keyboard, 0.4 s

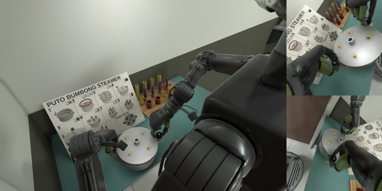R 42 543 401, 0 100 0, -95 0 -31, 12, tips 16 28 124, 16 66 125, 6 45 64, -10 43 57, -22 42 51. L -159 545 338, 0 100 0, -10 0 -100, 20, tips 15 -29 124, 25 -63 125, 6 -66 126, -10 -42 56, -22 -42 51. Base. Camera 1470, -4 62 78, 100 6 0

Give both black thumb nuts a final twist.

R> x12 L> e4 x15 thumb -2 1 0 middle 0 0 -1
